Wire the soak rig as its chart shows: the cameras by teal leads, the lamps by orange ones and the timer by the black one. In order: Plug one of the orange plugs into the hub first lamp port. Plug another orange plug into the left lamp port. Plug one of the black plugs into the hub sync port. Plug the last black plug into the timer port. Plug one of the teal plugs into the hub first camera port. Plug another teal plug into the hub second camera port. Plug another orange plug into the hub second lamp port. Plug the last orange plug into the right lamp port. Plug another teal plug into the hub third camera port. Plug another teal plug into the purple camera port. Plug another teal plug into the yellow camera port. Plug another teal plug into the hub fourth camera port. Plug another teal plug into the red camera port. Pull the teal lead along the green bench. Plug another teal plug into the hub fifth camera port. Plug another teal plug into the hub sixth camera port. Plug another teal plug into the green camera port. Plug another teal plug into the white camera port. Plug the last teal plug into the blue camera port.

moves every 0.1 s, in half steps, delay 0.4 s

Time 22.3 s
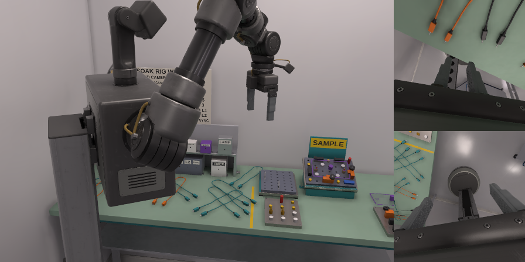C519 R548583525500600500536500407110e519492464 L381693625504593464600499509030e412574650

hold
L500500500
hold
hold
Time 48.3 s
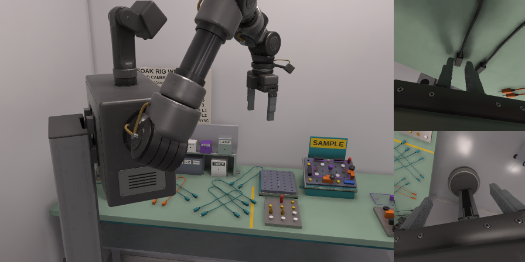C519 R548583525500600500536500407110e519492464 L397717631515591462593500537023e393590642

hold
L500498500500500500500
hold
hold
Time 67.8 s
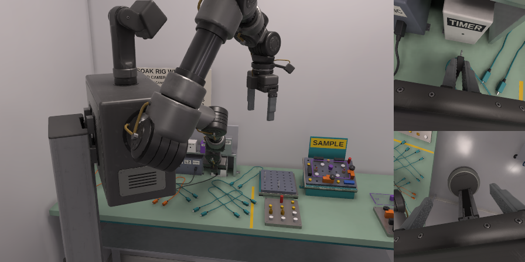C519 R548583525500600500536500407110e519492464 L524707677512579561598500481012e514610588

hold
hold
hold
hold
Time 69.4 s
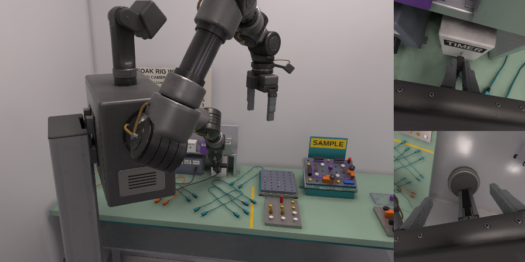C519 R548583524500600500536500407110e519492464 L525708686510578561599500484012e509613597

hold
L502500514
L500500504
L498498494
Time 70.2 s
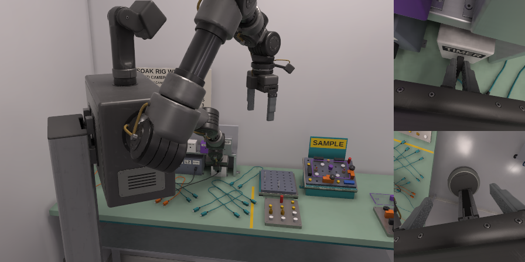C519 R548583525500600500536500407110e519492464 L526708687510578561599500484012e509613597

hold
hold
hold
L500496496
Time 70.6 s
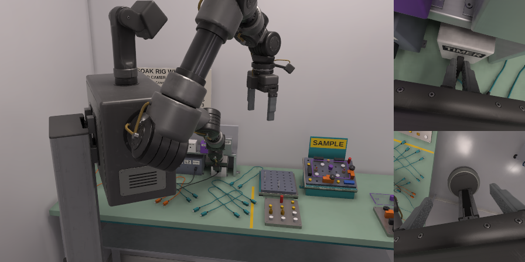C519 R548583525500600500536500407110e519492464 L526708687510578562599500484012e509613597

L499480487
L495462478500500500505
L482452473500502500500
L467456473500506500500
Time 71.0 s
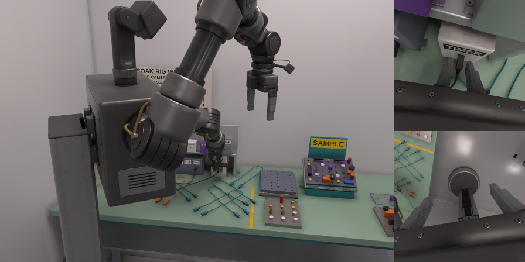C519 R548583525500600500536500407110e519492464 L525708686510578561599500484025e509613596

L437468479500510500500
L408478487500516500500
L388486492500520500500
L385490494502520499500e487518516
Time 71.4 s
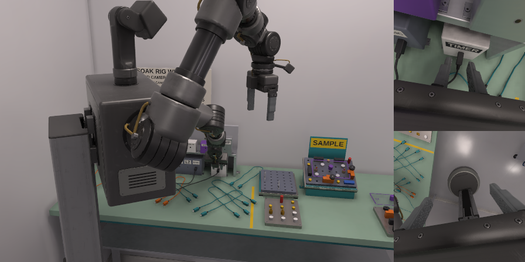C519 R548583525500600500536500407110e519492464 L523701682511578561598500483030e515606590

L382494493502520499500
L384494492502520499500
L381496491501520502500
L383498490500520500500
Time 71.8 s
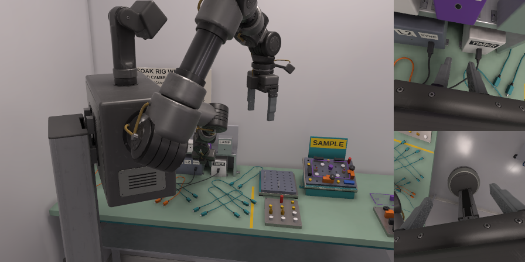C519 R548583525500600500536500407110e519492464 L505697679518578560596500472030e515607589

L381502491500520500500
L380504492500518500500
L382508493500518500500
L384508492501520497500
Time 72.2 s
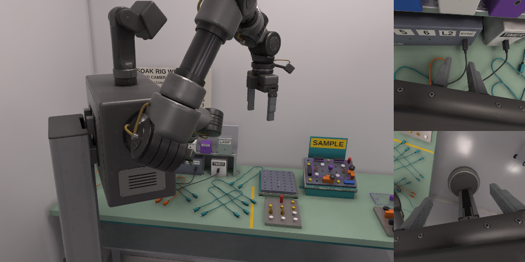C519 R548583525500600500536500407110e519492464 L482696678526578558591500459030e508616596

L381512491501520497500
L383514490502520499500
L383518490500522500500
L388520491500522500500
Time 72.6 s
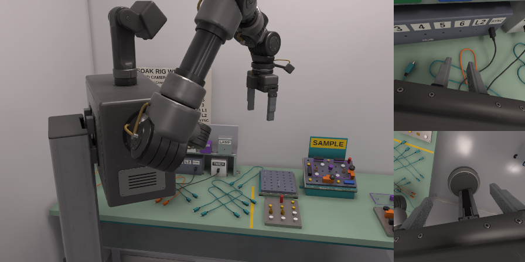C519 R548583525500600500536500407110e519492464 L458696677533577554585501447030e490636600

L401518492499518498500
L422514494501514497500
L455508495502508499500
hold
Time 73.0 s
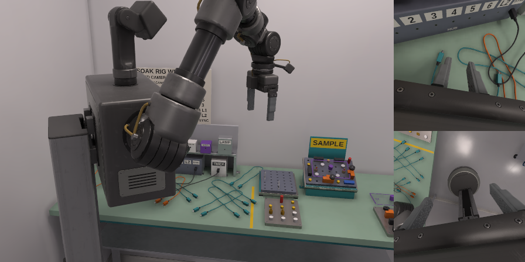C519 R548583525500600500536500407110e519492464 L435700675541577549576500436030e466649604

L499500498
hold
hold
L515514515498500501493
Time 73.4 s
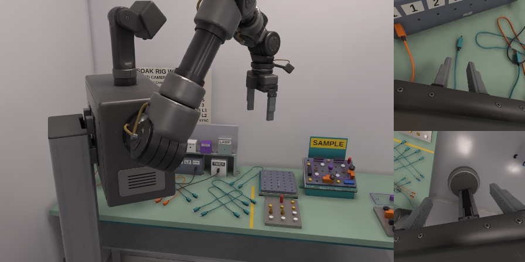C519 R548583525500600500536500407110e519492464 L421702674546576546571500429030e456651607

L530526531497502503500
L544536542497502503500
L546538543497500503500
L540534539
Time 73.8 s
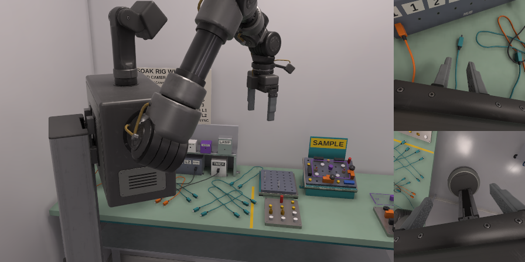C519 R548583525500600500536500407110e519492464 L422702674545576546571500429030e457650608

L530528531499500503500
L519526520
L512526512
L510526509
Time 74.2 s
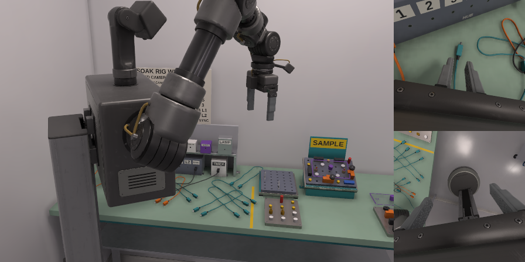C519 R548583525500600500536500407110e519492464 L430709682545578544570500429023e461644614

L508524510
hold
L503506501
hold
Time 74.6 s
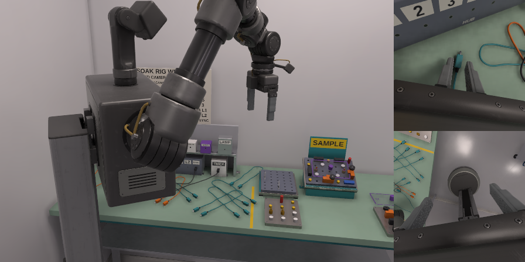C519 R548583525500600500536500407110e519492464 L434715686544578544570500429023e461641618

L499500498500500500477
L500498500
hold
hold
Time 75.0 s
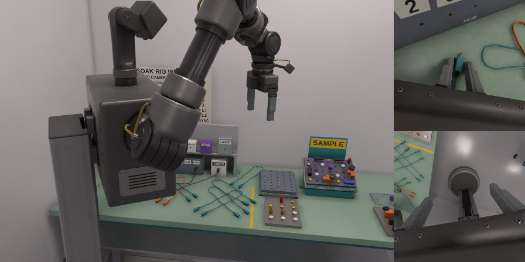C519 R548583525500600500536500407110e519492464 L435718687544579544570500429023e461640619

hold
hold
hold
hold
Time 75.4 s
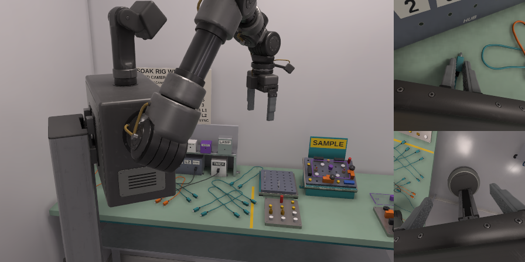C519 R548583525500600500536500407110e519492464 L435718687544579544570500429012e461640619

hold
hold
Le494486516
Le491474530
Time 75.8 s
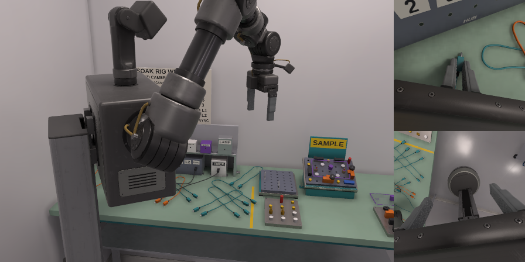C519 R548583525500600500536500407110e519492464 L435718687544579544570500429012e461640619

Le487468536
L499498498e485472532
L499474498e499486513
L498444496498500501500
L495424493500496504500
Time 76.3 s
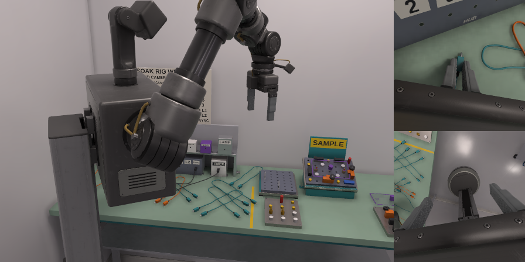C519 R548583525500600500536500407110e519492464 L435718687544578544570501429012e459636623

L489414489503488507500
L483416485507480512500
L475420482509472516500
L473426481508466520500
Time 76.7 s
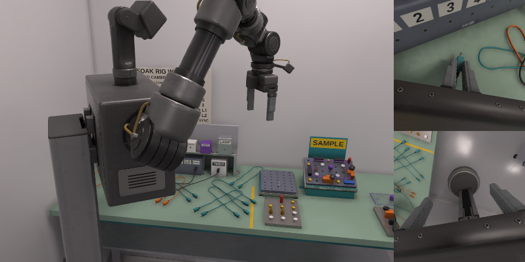C519 R548583525500600500536500407110e519492464 L434709687542579544571501430012e461635623

L470428480507464523500e570468486
L469430478506464524500e572456491
L467430477504464524500e568458487
L469432478503464523500e563464480
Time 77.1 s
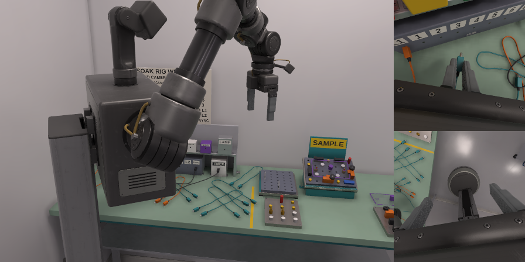C519 R548583525500600500536500407110e519492464 L430693683525580554582513444012e471637617

L467430479503464523500e558468478
L467430479501464523500
L467432479499464524500
L469432478497464525500
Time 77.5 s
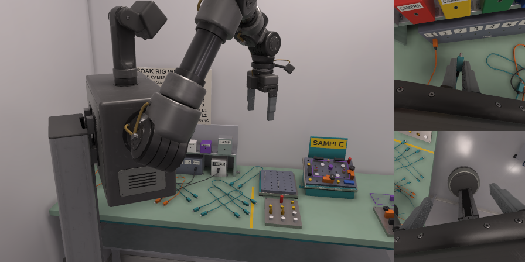C519 R548583525500600500536500407110e519492464 L424679679498580560590528465012e484629614

L469430478497462525500
L468426476495462524500
L466424475495464524500
L465420473494464522500
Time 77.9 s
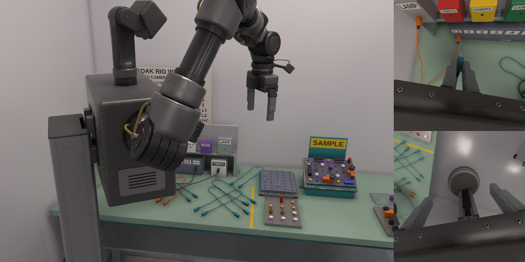C519 R548583525500600500536500407110e519492464 L417666675472578556590542487012e493623611

L465414469491462521500
L464404465491462519500
L462396462490464517500
L462388455490468513500
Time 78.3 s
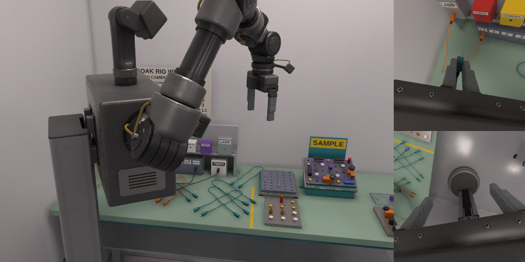C519 R548583525500600500536500407110e519492464 L411651670448573543583555507012e498616611

L465386452490472508500
L467386453493478503500e504400535
L469386452494484500500e504378531
L472390449496490495500e498374527
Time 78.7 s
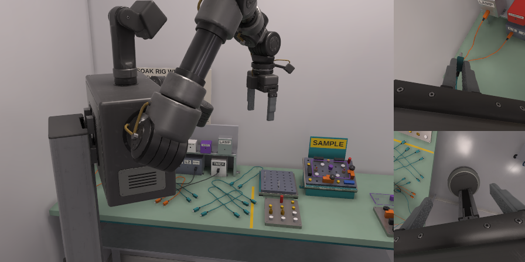C519 R548583525500600500536500407110e519492464 L404631663432569524573565521012e500603616

L474390448497496493500e490376524
L476392447498500490500
L477392449498500490500
L477394449500502489500
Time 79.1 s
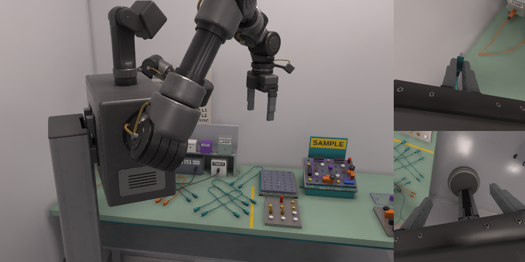C519 R548583525500600500536500407110e519492464 L398609653430570514571566526012e501581623

L479398450499502487500
L485432465
L493470483
hold
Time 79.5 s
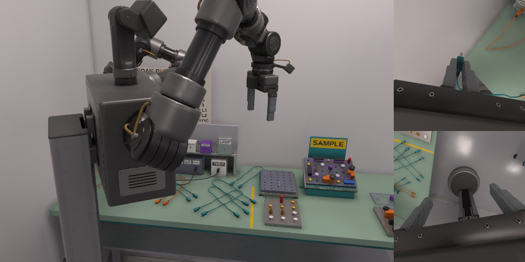C519 R548583525500600500536500407110e519492464 L394588643436575514576560525012e496556625

hold
L502500504
hold
hold
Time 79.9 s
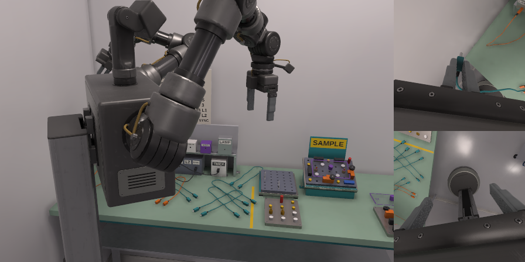C519 R548583524500600500536500407110e519492464 L392579638438578514578557525012e494545624

L498496496
hold
hold
hold
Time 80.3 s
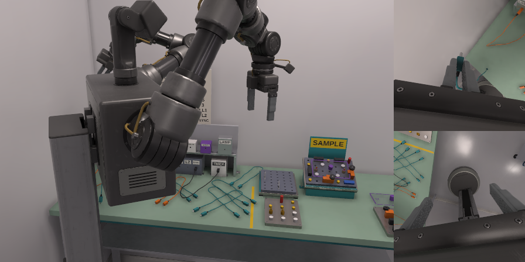C519 R548583525500600500536500407110e519492464 L392579639438578513578558525012e494545624

L499498498499502498500
L496486486499506487500
L495484478501510476500
L503524492503512475500
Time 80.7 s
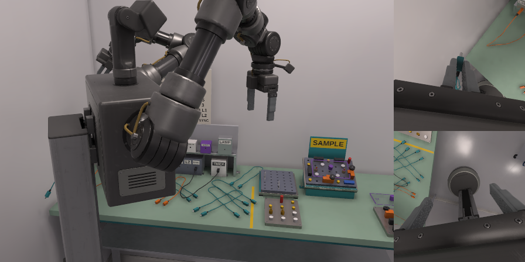C519 R548583525500600500536500407110e519492464 L392579639438578513578558525012e494545624

L511578517504510479500
L519610535503510486500e492520518
L526616546504510490500e496528517
L527616545504508490500
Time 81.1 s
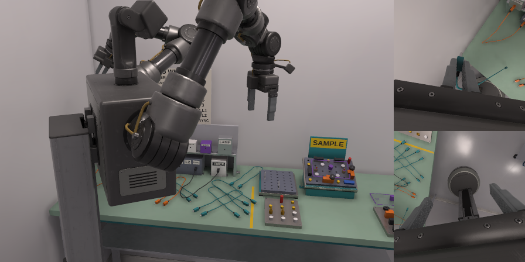C519 R548583525500600500536500407110e519492464 L392579637449584517586548520012e488534623

L523612540504508490500
L522612536504508490500
L520610537506508489500
L521612541506510489500
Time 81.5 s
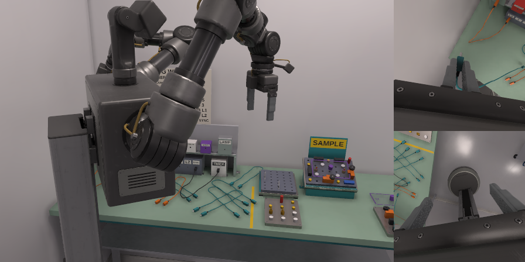C519 R548583525500600500536500407110e519492464 L396601645458588522591540515012e486540628

L521614545508512488500
L522614547508512488500
L522612547511512489500
L522610547512514488500
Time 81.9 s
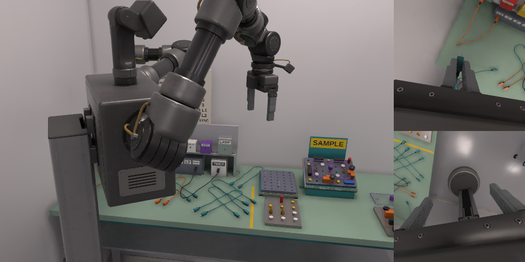C519 R548583525500600500536500407110e519492464 L400624652466590526594532511012e484555635

L522608547512514488500
L521608550514514488500
L522608554514516488500
L521608556516516487500e476586504
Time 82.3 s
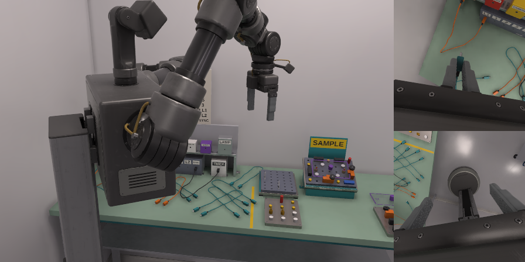C519 R548583525500600500536500407110e519492464 L405646662475591534597524505012e481570639

L521608556516516487500e473588498
L521606554518516486500e474586496
L521606554518516486500e468576496
L520604552515514485500
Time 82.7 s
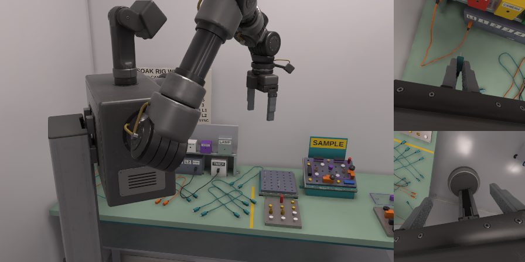C519 R548583525500600500536500407110e519492464 L409668672488589545599515497012e476586641

L520598552515514485500e463574489
L518588549514512488500e474580478
L514572544511508491500e483574475
L512550538e491552478
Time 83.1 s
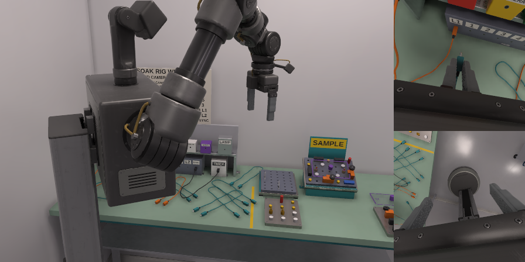C519 R548583525500600500536500407110e519492464 L413690683501584555599506488012e470601640

L509530537504500498500e496534484
L508518540502498499500e497524488
L507514538502496499500e496520491
L504508526e500510494
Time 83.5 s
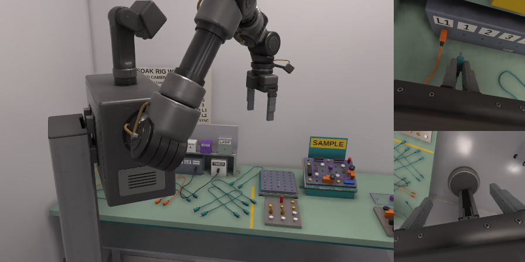C519 R548583525500600500536500407110e519492464 L416705692511579560598500482012e465615636

hold
hold
hold
hold
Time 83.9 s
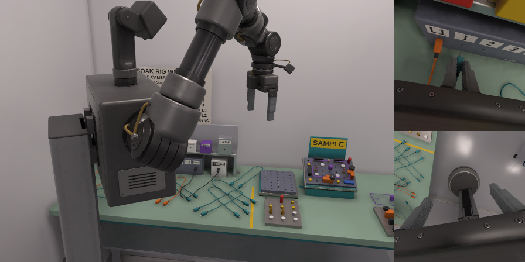C519 R548583525500600500536500407110e519492464 L418708699510579561599500484012e464619634

hold
L500502500
hold
L500502500
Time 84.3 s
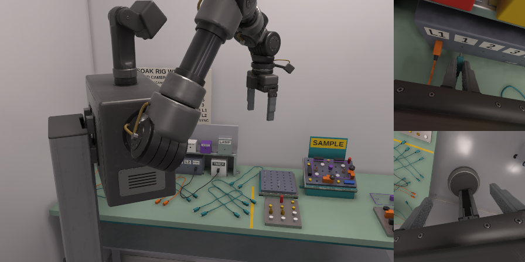C519 R548583525500600500536500407110e519492464 L418708699510579561599500484012e464619634

hold
hold
hold
L500498506502500499500
L502498514e500508496
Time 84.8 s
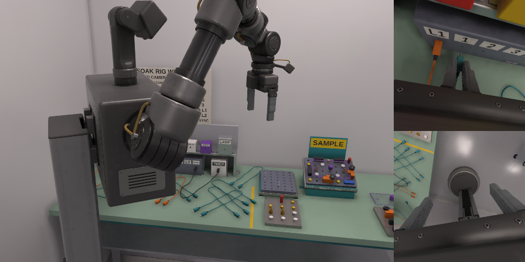C519 R548583525500600500536500407110e519492464 L418708699510579561599500484012e464619634

L503500518503500501500e501512493
L502500516e501512491
L502500514e500510494
L504498514e498510494
L502498514502500499500e498510494
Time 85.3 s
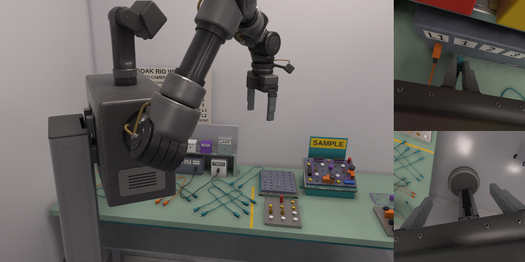C519 R548583525500600500536500407110e519492464 L418708702510578562599500484012e464621634

L503498518e496508495
L503498523e496504500
L504498524
hold
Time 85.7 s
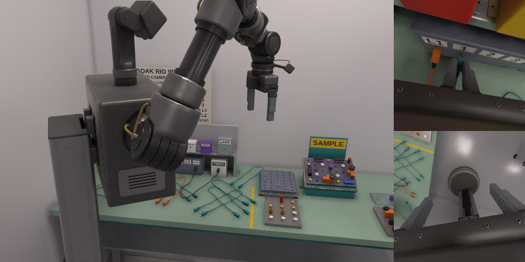C519 R548583524500600500536500407110e519492464 L418708703510578561599500484012e464623632

hold
hold
hold
L500498506
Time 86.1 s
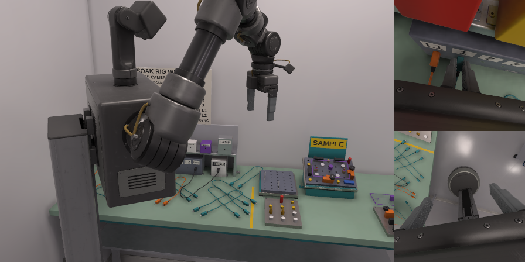C519 R548583524500600500536500407110e519492464 L418708705510579561599500484012e463624632

L500498496504500500500
L500498494
hold
hold
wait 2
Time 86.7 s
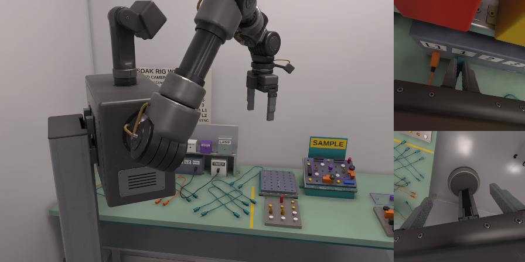C519 R548583525500600500536500407110e519492464 L418708705509578562599501484012e464623632

L500498494497500499513
hold
hold
L501498497
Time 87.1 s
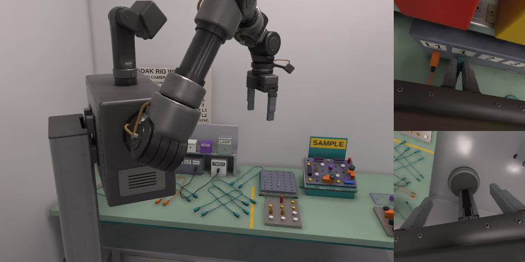C519 R548583525500600500536500407110e519492464 L418708705509578562599501484012e464623632

L500490494
L498472484
L499458472498500501505
L506452463496498502500
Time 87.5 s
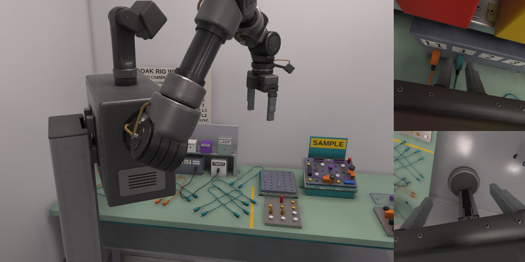C519 R548583525500600500536500407110e519492464 L418708704510578562599500484025e464623632

L521456452489494500500
L543460441479488502500
L561464433470484502500
L571468427466482501500
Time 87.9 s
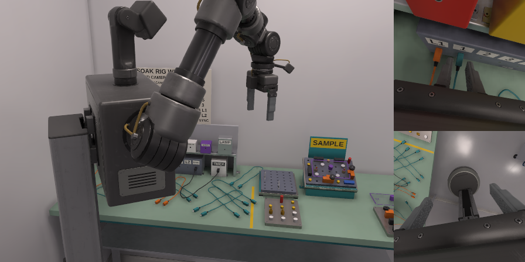C519 R548583525500600500536500407110e519492464 L418702700509579561599500485029e470622630

L576472423463480500500
L578478422461480501500
L581484423461480499500e557444485
L581490425462480497500e551430492
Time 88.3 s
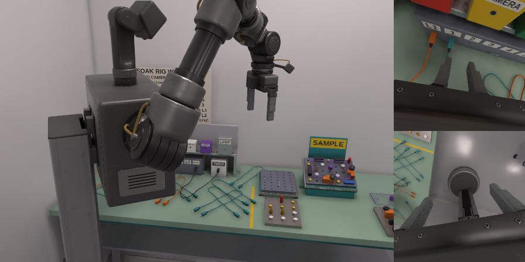C519 R548583525500600500536500407110e519492464 L427694688503587549600500493030e482618624

L585496423464480496500e547414498
L586500425463480494500e540420496
L586506425463482494500e528442495
L586510425462482492500e518456497
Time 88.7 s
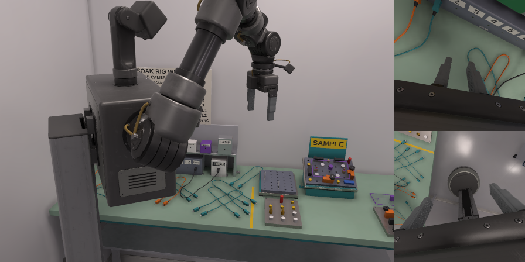C519 R548583525500600500536500407110e519492464 L442690673498596527600500507030e494608621

L584518426462480492500e510462502
L583524429464480491500e499476509
L579532430465480489500
L577540431467480488500
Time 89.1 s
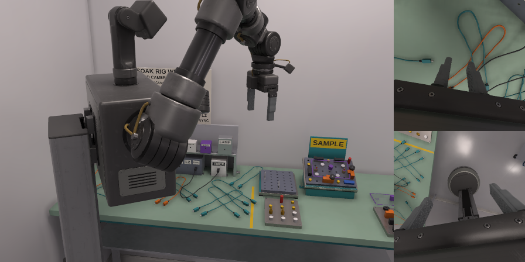C519 R548583525500600500536500407110e519492464 L459690658500600502598500520030e500595620

L569542437469482487500
L559538445473484487500
L541528459481488491500
L522514480
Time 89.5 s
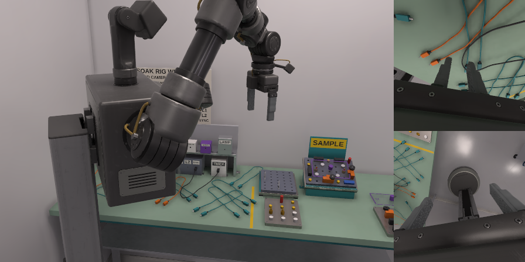C519 R548583525500600500536500407110e519492464 L475696643508597478594500534030e500593621

L506502493497498497500
hold
hold
L509514485500500500493
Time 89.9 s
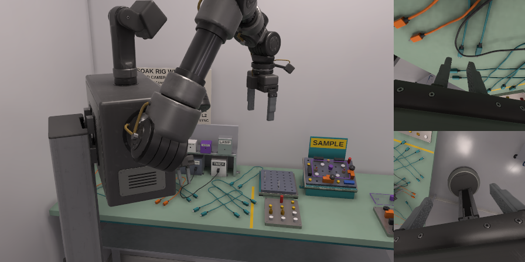C519 R548583525500600500536500407110e519492464 L486703633517592464590500543030e497597622

L517528469
L523536458500498500500
L521534461
L515530474
